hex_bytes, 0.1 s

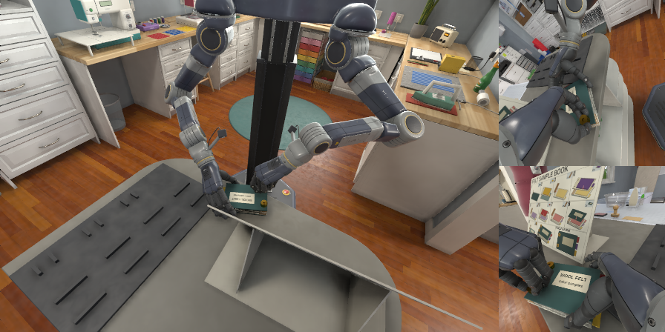R -4 573 457, 69 72 -10, -7 -7 -100, 96, tips 13 -15 121, 21 116 118, 2 93 125, -12 117 116, -28 114 95. L 90 556 486, 1 100 0, 99 -1 13, 14, tips 16 -31 124, 23 -59 125, 6 -61 124, -9 -40 61, -21 -40 55. Base. Camera 597, 5 69 73, 100 -7 0

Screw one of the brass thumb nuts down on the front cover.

80080080080080080012180080080080080080080080080080080080080080080080C7FB8018037E6A54FEC8008008008008008008008008008018007F47FB8037EC800800800
